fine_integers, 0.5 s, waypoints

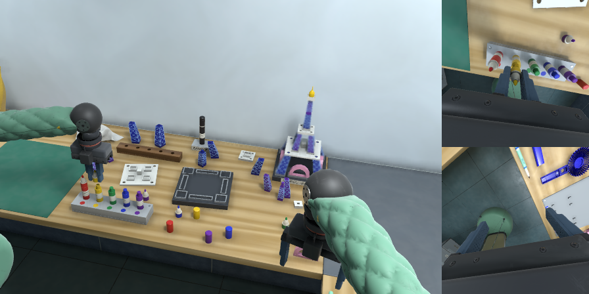R 536 -441 1049, 0 0 -100, 0 -100 0, 110. L 664 280 924, 0 0 -100, 27 -96 0, 20. Base. Camera -110 -560 1767, 74 39 -55, 48 -88 3
53636,-44135,104898,-31395,-9,32,11000,66399,27996,92428,-31109,-4328,-18,2004,0,0,0

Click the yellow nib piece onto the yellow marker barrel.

53648,-44136,104895,-31395,-10,34,11000,66317,27682,89495,-31118,-4333,-26,4,3,-3,-4
